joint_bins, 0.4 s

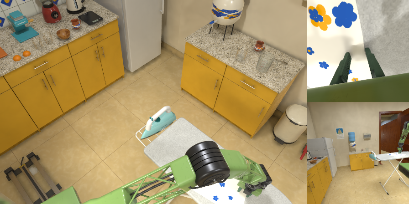R joints 17 57 83 2 41 -43, 952 -264 882, -1 3 -100, 41 -91 -3, 40. Torso joints 737. Base. Camera 287 -388 2231, 34 54 -77, 84 -54 0

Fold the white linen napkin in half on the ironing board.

127 126 130 128 128 129 99 128 128 128 128
